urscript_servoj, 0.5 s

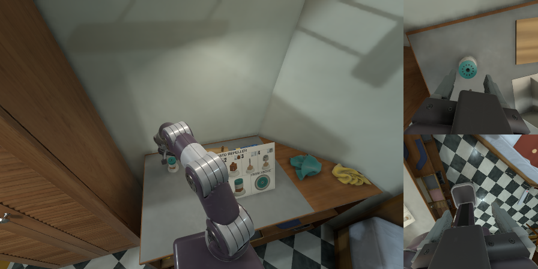R joints -7 -8 8 125 0 55 7, 311 -156 380, 0 0 -100, 0 -100 0, 94. L joints 112 44 32 60 18 34 -59, -99 691 141, 9 23 -97, 92 -39 0, 66. Torso joints 791. Base. Head 77 43. Camera -43 84 873, 16 71 -68, 98 -22 0
servoj([-0.1244, -0.1428, 0.1457, 2.1791, -0.0006, 0.9600, 0.1249]) # right
rq_move(0) # right
servoj([1.9508, 0.7715, 0.5632, 1.0509, 0.3092, 0.5967, -1.0229]) # left
rq_move(76) # left
set_torso([0.791])
set_base([0.000, 0.000, 0.0000])
set_head([1.3486, 0.7491])

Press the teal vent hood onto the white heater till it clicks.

servoj([-0.1284, -0.1425, 0.1453, 2.1781, -0.0004, 0.9613, 0.1287]) # right
servoj([1.9574, 0.5768, 0.6096, 1.2036, 0.3096, 0.6001, -1.0307]) # left
set_base([0.000, 0.000, 0.0002])
